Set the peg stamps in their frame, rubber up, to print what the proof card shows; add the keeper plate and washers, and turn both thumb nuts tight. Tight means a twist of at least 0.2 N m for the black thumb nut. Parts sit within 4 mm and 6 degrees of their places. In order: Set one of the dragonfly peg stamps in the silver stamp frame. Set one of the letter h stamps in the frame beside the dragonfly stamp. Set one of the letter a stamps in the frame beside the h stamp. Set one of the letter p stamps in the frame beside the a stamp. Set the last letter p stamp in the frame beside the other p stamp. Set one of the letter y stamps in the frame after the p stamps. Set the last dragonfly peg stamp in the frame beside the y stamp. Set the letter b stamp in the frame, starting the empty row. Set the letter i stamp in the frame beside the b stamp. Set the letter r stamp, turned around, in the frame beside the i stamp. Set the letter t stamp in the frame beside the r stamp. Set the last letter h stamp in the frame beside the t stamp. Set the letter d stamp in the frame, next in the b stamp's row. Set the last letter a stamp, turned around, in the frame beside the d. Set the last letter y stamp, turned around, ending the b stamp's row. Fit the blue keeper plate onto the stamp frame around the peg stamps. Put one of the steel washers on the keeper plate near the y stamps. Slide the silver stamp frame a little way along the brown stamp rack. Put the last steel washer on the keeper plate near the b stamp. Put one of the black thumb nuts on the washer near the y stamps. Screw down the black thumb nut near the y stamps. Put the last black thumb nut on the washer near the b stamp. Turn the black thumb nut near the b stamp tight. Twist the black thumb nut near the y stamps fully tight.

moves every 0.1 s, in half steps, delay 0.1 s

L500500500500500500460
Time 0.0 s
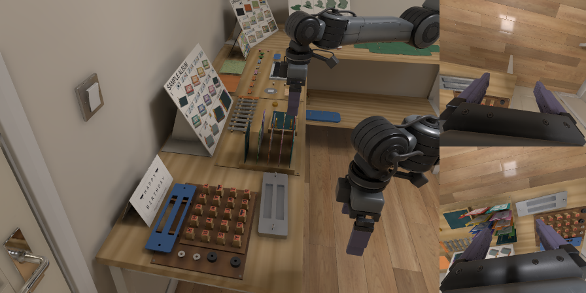C536 R549618469502600499480499402094e635571492 L559635368501600500480500402094e648589384

R507502506500502500500 L506504504500510500460
R517504517500506500500 L513508510500524500460
R531508529500512500500 L519512514500532500500
R538510536500516500500 L521514515500534500460
R548512543500518500500 L523514514500534500460
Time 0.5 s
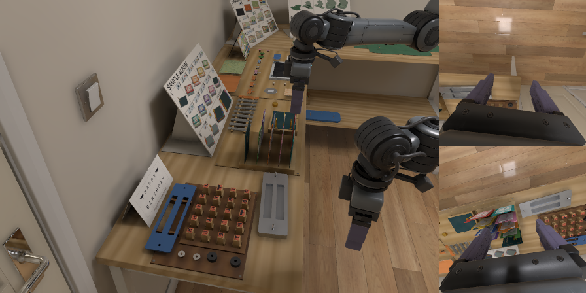C536 R554619473502600499473499404094e639575494 L562637370501600499462500408070e651589385

R554512549500520500500 L520514513500534500467
R558514552500520500500 L521514515500534500500
R558514554499522498500 L521512515500532500500
R559514556501524497500 L522512513500532500500
R559514556502522499500 L520512513500534500500
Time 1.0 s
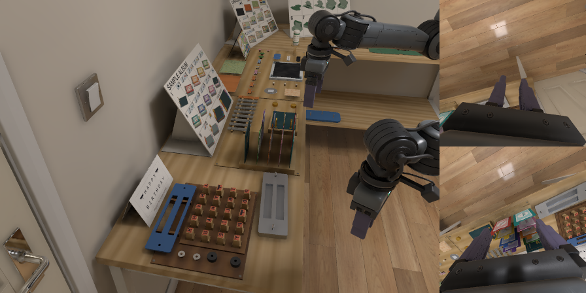C536 R569623487501600498454499411094e654583501 L569641374500600499434500425030e657589388

R559514556500522500500 L521514515500534500500
R559514556500522500500 L521514515500534500500
R558514554500522500500 L521514515500534500500
R558512552500522500500 L523512514500534500500
R560512551501524497500 L523512514500534500500
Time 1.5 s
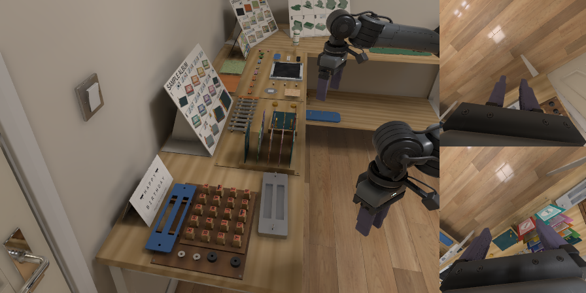C536 R586626502500600498436499423094e672588508 L575645378500600499413499450030e663589389

R558512552501524497500 L519512514500534500500
R556514553500522500500 L519512514500534500500
R558516552500522500500 L521512515500534500500
R557516550500520500500 L523514514502532499500
R554512547502518499500 L520512513502532499500
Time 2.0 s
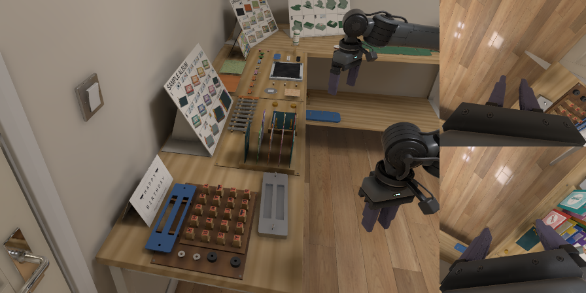C536 R602630517501600498421499439094e688589510 L581648382500600499402499482030e669589390

R547510541502514499500 L520512513500534500500
R541510537 L521512515500534500500
R533508530 L519512514500532500500
R523506521 L518512512500532500500
R513504512 L512508508500522500500
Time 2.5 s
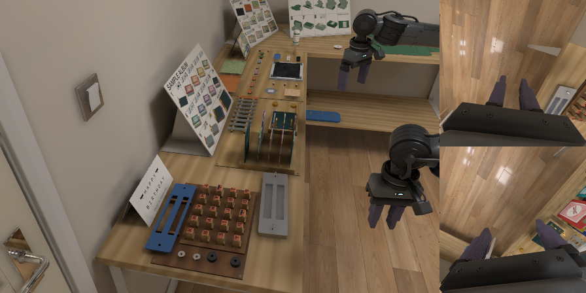C536 R613633527500600498416499445094e699588508 L587652386500600499401500513030e673588389

R508502503 L505504502500510500500
R501500502 L500500500500502500500
L500500500
hold
B503500500
B511498500
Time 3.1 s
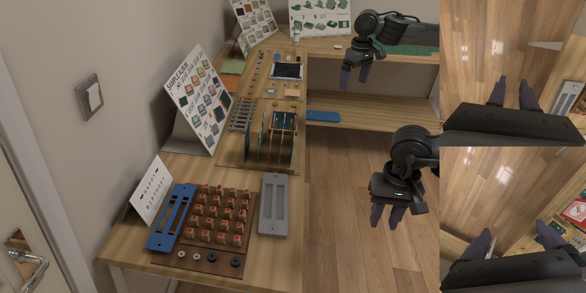C536 R615633528501600498416500445094e701588508 L588652387499600499402500521030e675588388

B522496500
B533495500
B542494500
B550492500
B557491500
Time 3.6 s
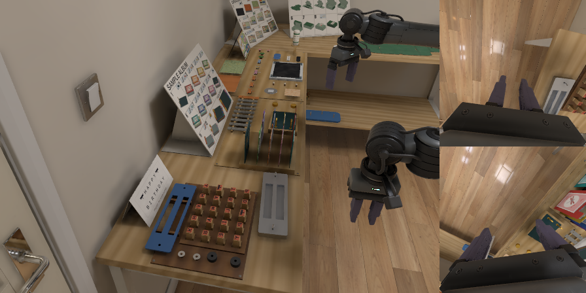C536 R604633532501600498416500445094e688588513 L578652391499600499402500521030e662588393

B561491500
B563491500
B564490500
R500500500 B563490501
B559491501
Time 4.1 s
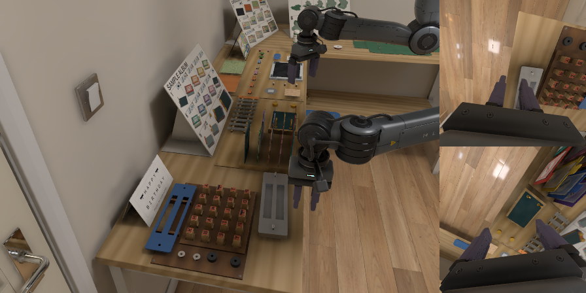C536 R573633544501600498416499445094e656588525 L546652403499600499402500521030e630588405

B554492500
B547493500
B539494500
B530495500
B520497500
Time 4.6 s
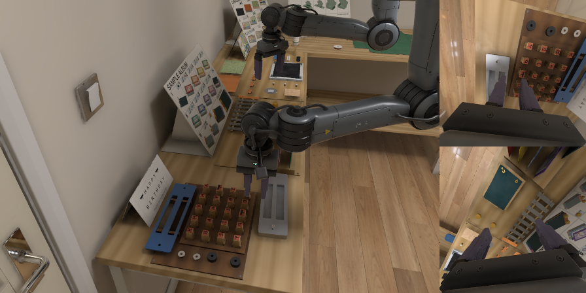C536 R542633556500600498417499445094e629588536 L516652415499600499402500520030e603588416

B509499500
hold
hold
hold
hold
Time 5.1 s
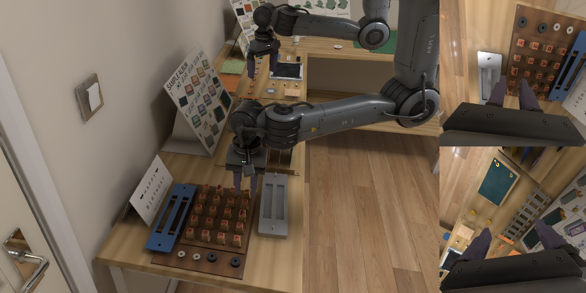C536 R538633558501600498417500445094e624588538 L511652417500600499402500520030e598588418

hold
L499516503500500500496
L498532505
L498544505
L497552508500500500506
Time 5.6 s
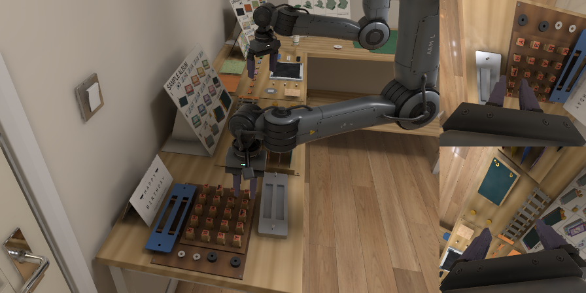C536 R538633558501600498417500445094e624588538 L511656417500600499402500520030e597588415

L495556509
L497558508
L496554506
L497548503
L498538501
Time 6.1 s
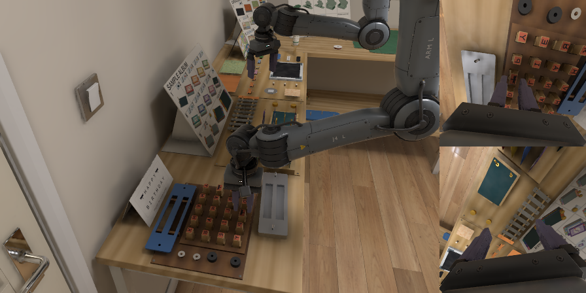C536 R538633558501600498417500445094e624588538 L510670419500600499402500521026e592588404

L500528500
L500514500
hold
hold
hold
hold
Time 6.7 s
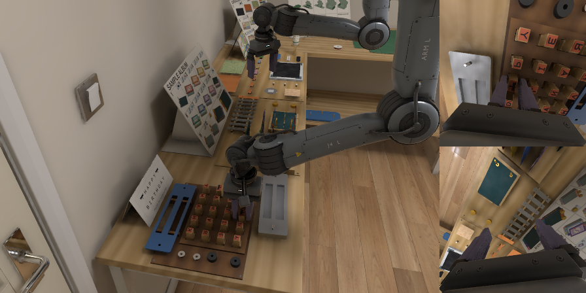C536 R538633558501600498417500445094e624588538 L510678419500600499402500520026e590588402

L500500500500502500474
hold
L500500500500500500500
hold
hold
hold
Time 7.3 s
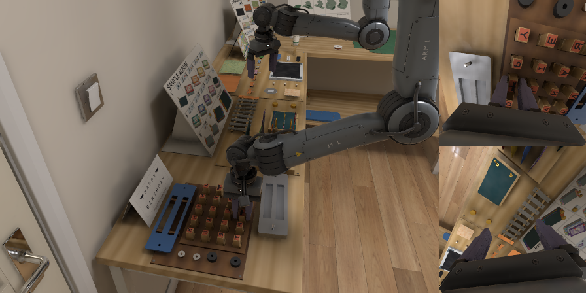C536 R538633558501600498417500445094e624588538 L510678419500600499402500521018e590588402

hold
hold
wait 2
L499484498
L500466500
L501454504
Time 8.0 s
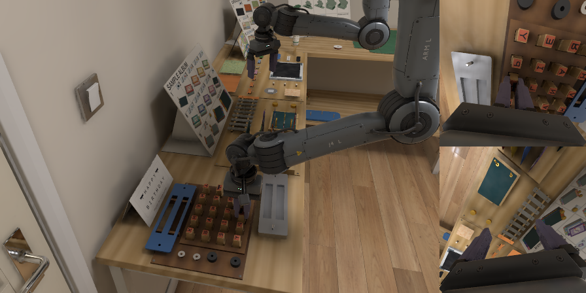C536 R538633558501600498417500445094e624588538 L510675419499600499402500521015e590588402

L506448509
L521460530500498500500
L538478552
L549492564500496500500
L552498565
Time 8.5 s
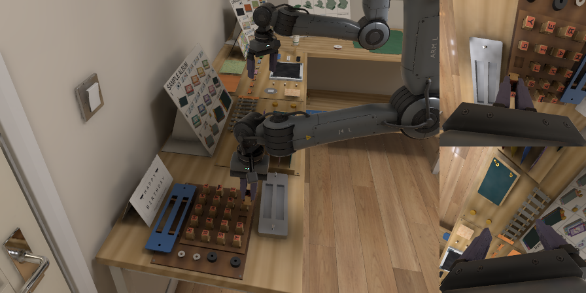C536 R538633558501600498417500445094e624588538 L516665428499600499402499520015e597587406

L553500567500498500500
L551500568502496499500
L548502565
L545508558
L528522538500500500500
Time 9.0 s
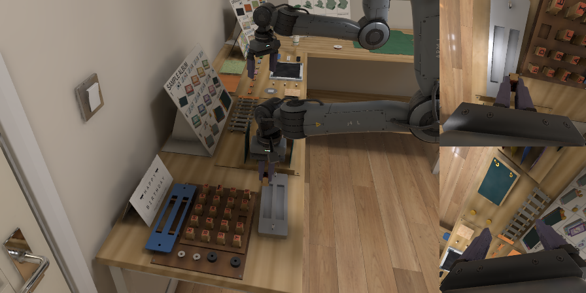C536 R538633558501600498417500445094e624588538 L530665446499600500401499517015e602585399

L512536519
L504536509
L501526504
L502514499
hold
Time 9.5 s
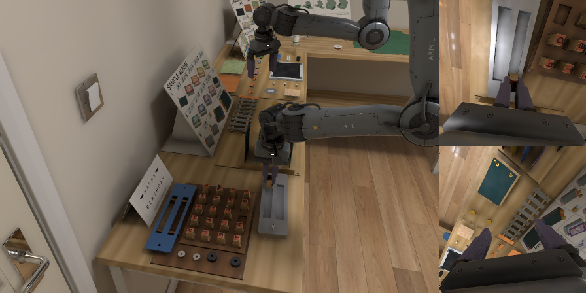C536 R538633558501600498417500445094e624588538 L533673450499600499401499517015e598586396

hold
hold
L501502504
L502504506500498500500
L500506504
L499506503
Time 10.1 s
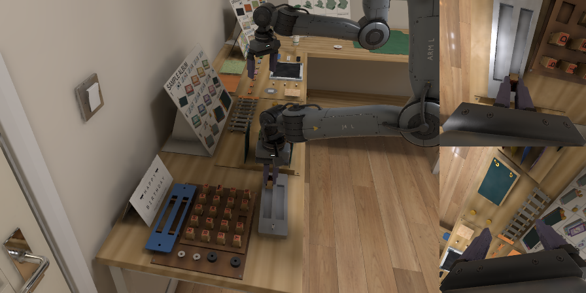C536 R538633558501600498417500445094e624588538 L533674451499600499401499516015e598586396

hold
hold
hold
L500504500
L500506500
L500508500e503502507
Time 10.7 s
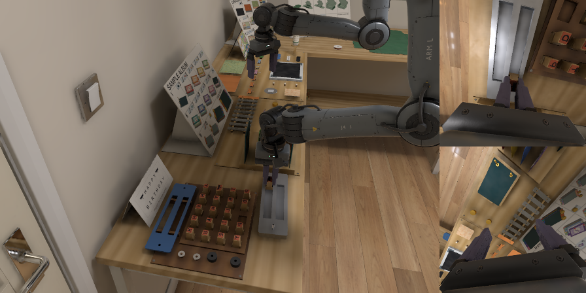C536 R538633558501600498417500445094e624588538 L533675451499600499401499516015e597586396

L500510500e503502507
L500512500e496502501
L501506502
L501504502
hold
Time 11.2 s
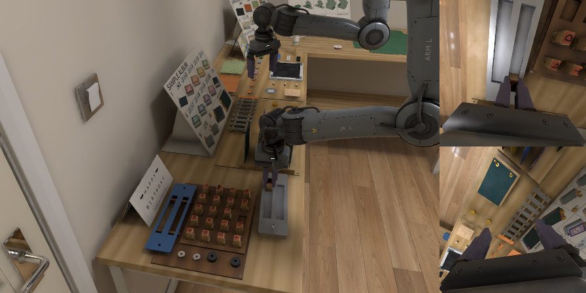C536 R538633558501600498417500445094e624588538 L533677451499600499401499516015e597586397

L501504502
hold
hold
L501504502500500500515
L501504502500500500509
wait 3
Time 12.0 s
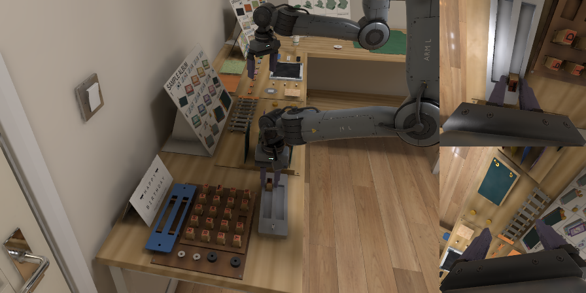C536 R538633558501600498417500445094e624588538 L533678451500600499401500516030e596586397

hold
hold
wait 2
L502486499
L502470499
L497460499
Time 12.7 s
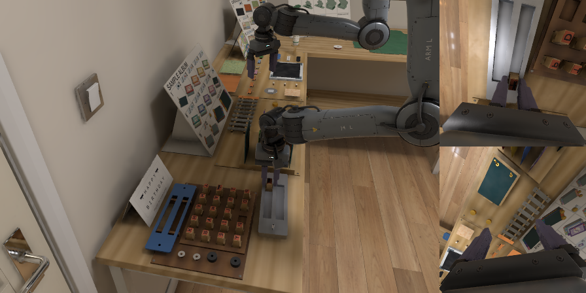C536 R538633558501600498417500445094e624588538 L533675451499600499401500516024e597586397

L491456499
L474464493
L454476486500502500500
L434490481
L425498474500502500500
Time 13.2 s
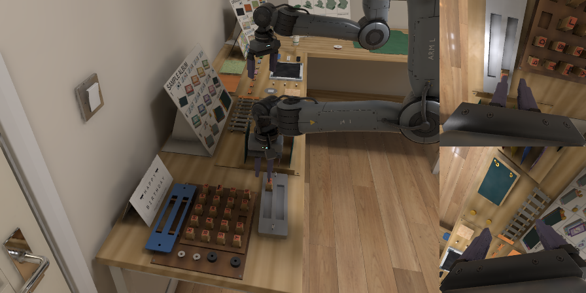C536 R538633558501600498417500445094e624588538 L525666449499600499401499517024e599586400

L416500473500502500500
L412500475500502500500
L412498475500502500500
L415498476500504500500
L417498475
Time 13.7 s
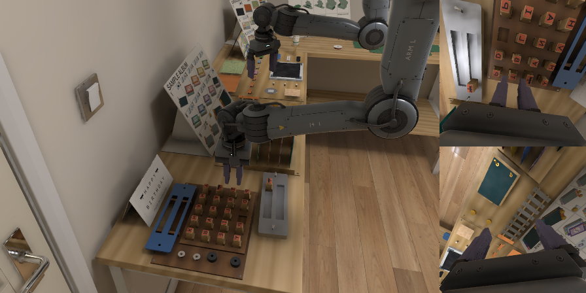C536 R538633558501600498417500445094e624588538 L502666442500600500402500519024e585589409

L421496476
L430498476498502501500
L438506480
L457522485
L479538491500500500500
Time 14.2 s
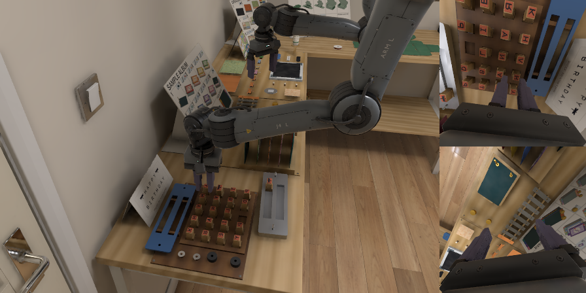C536 R538633558501600498417500445094e624588538 L484667436500600499402500521024e566588412

L496542495
L500536500
L500528500
L499522503
L499512503
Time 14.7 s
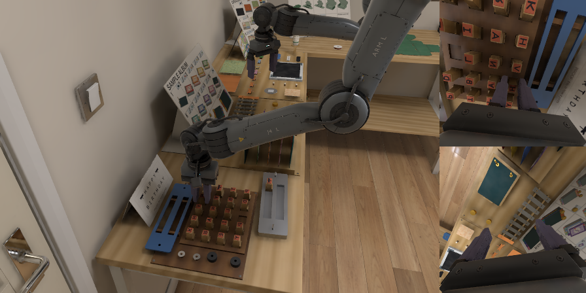C536 R538633558501600498417500445094e624588538 L481677435500600499402500521024e560586410

hold
hold
hold
hold
L500500500500500500476
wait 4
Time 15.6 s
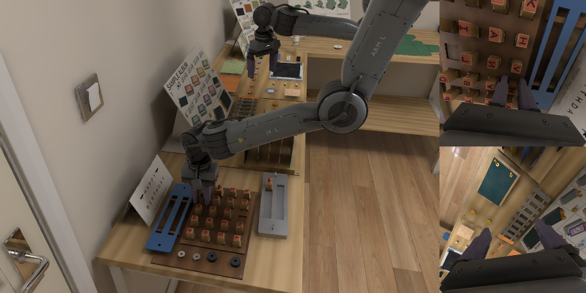C536 R538633558501600498417500445094e624588538 L481678435500600499402500521017e559586410

hold
hold
hold
L500486500
L501470502
L502462499
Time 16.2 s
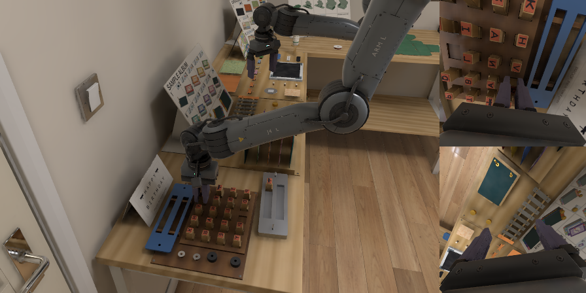C536 R538633558501600498417500445094e624588538 L481676435500600499402500521015e559586410

L504458499
L518458501
L534462504
L557480507500498500500
L570496508
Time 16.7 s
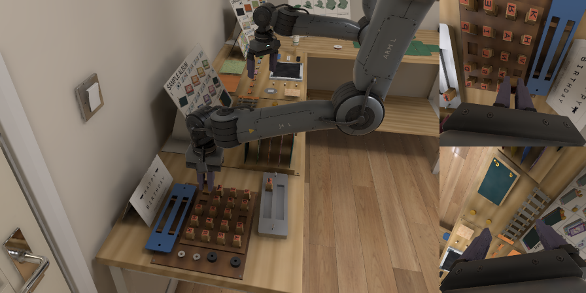C536 R538633558501600498417500445094e624588538 L485665436499600499402500521015e568588411

L582502512500498500500
L585500513
L587498513499498498500
L586500511501496497500
L582502512502496499500e570488481
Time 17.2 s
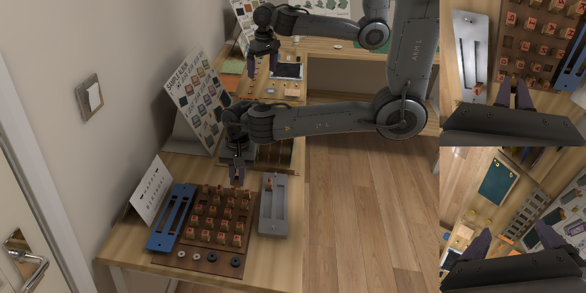C536 R538633558501600498417500445094e624588538 L509664439499600499402500518015e588589408

L575502511e561486474
L569502511500498500500e548484468
L561506508e537486468
L546518507e519490473
L529528508e503496480
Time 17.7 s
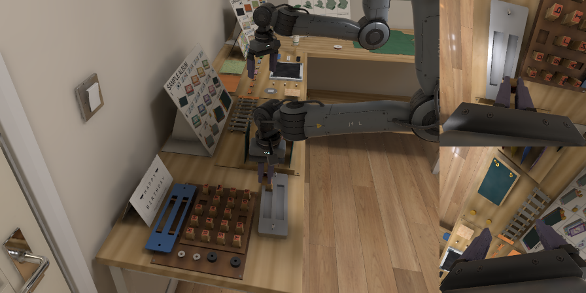C536 R538633558501600498417500445094e624588538 L529666442500600499401500516015e603585400

L511532506e491500488
L503532503e487502494
L500526504e488502498
L501518504
L500510500
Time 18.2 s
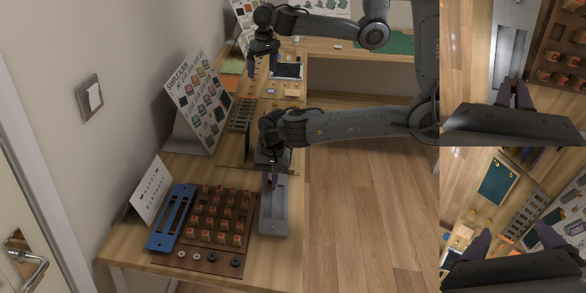C536 R538633558501600498417500445094e624588538 L532674443500600499401500516015e601585396

hold
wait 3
L500502500
L502506499
L502506499
L500506500
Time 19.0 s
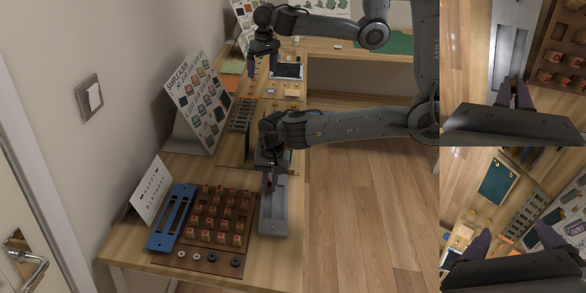C536 R538633558501600498417500445094e624588538 L532675443500600499401500516015e601585396

L497506499
L500508500
L500508500
hold
L500502500
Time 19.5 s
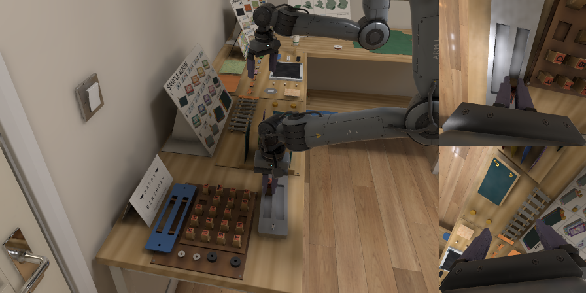C536 R538633558501600498417500445094e624588538 L532677443500600500401500516015e600585396

hold
hold
L500502500
hold
hold
L499502503
hold
L500502504
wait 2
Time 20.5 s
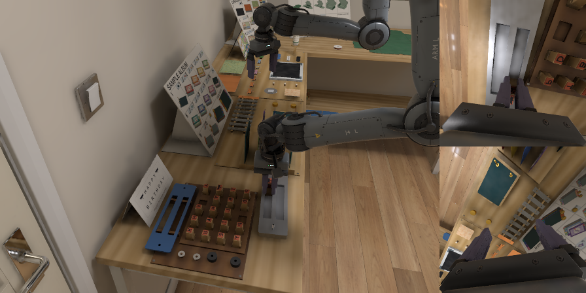C536 R538633558501600498417500445094e624588538 L532677443500600499401500516015e599585396

hold
hold
L501500504
hold
L501498502
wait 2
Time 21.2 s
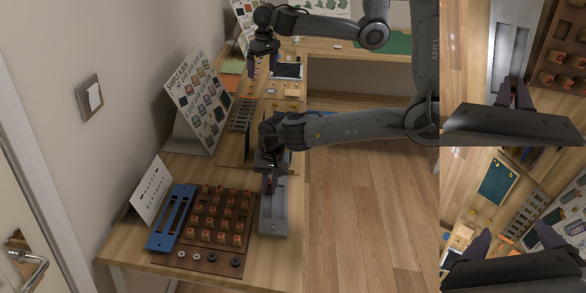C536 R538633558501600498417500445094e624588538 L532677443500600499401500516015e599585396

hold
L501500502500500500514
L501500502500500500509
hold
hold
hold
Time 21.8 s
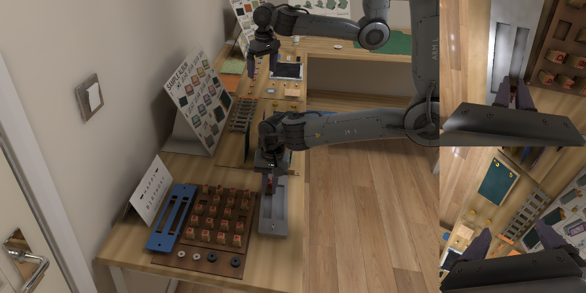C536 R538633558501600498417500445094e624588538 L532677443499600499401500516017e599585396

hold
hold
hold
L498486501
L498470501
L497458499
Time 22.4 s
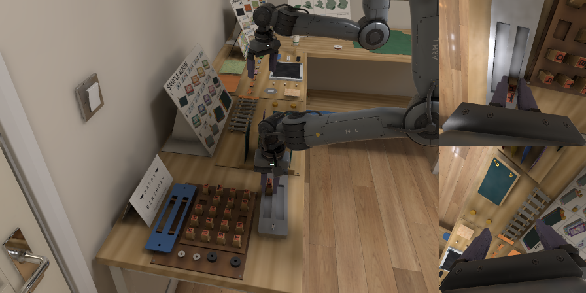C536 R538633558501600498417500445094e624588538 L532676444500600499401500516024e600585396

L495456493
L477466481
L458482470500502500500
L443492460
L436498454500502500500
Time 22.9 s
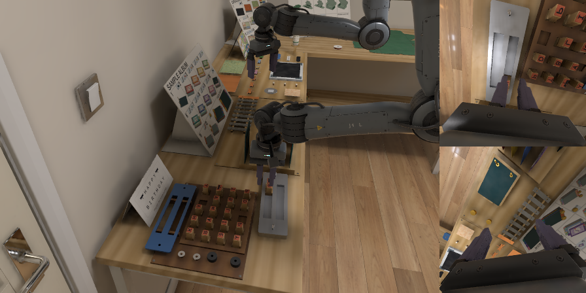C536 R538633558501600498417500445094e624588538 L526666440499600499401499517024e602585400

L429502451500502500500
L423504449500502500500
L423502447500502500500
L426500444500502500500
L429498447498502501500
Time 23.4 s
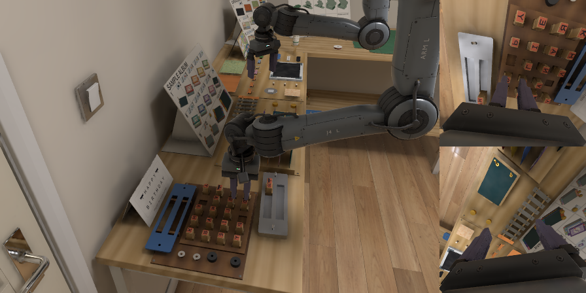C536 R538633558501600498417500445094e624588538 L507667426500600500402500519024e590589407

L434498453498502501500
L440500457500502500500
L448506461500502500500
L465520473
L481536486
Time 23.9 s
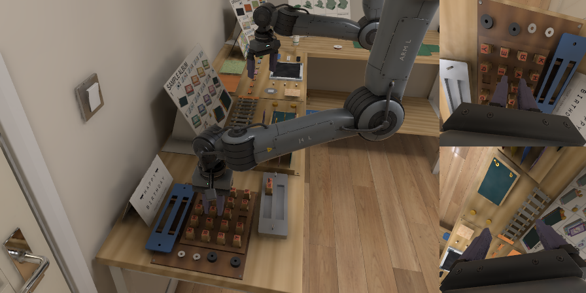C536 R538633558501600498417500445094e624588538 L489667413500600500402500521024e573589406

L493540494
L497534499
L499528503
L501522502e496500501
hold
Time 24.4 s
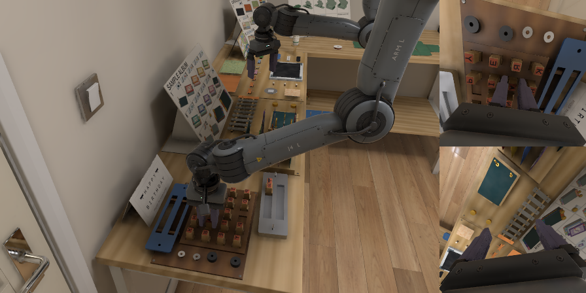C536 R538633558501600498417500445094e624588538 L486677412500600499402500521024e567587403

hold
L500500500
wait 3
L500500500500500500476
hold
hold
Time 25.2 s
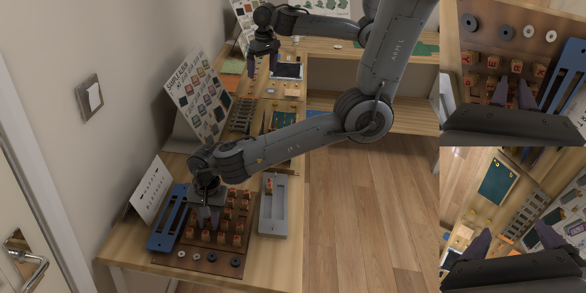C536 R538633558501600498417500445094e624588538 L487678412500600499402500521024e567587403

hold
hold
hold
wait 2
L500486500
L501472502
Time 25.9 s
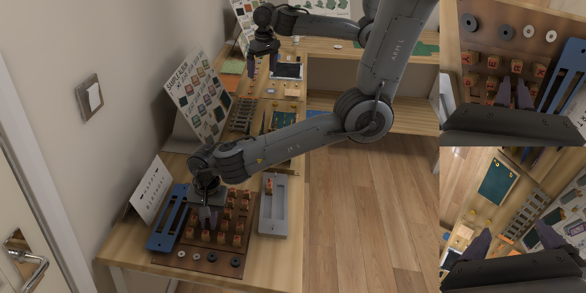C536 R538633558501600498417500445094e624588538 L487678412500600499402500521015e567587403

L500462500
L501456502
L512456508
L531462518
L550480527500498500500
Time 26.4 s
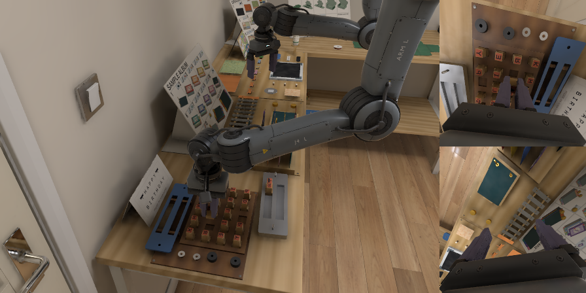C536 R538633558501600498417499445094e624588538 L489666413499600499402499521015e572588406

L564496535
L572504540500498500500
L575504543
L576502545499496498500
L577502547
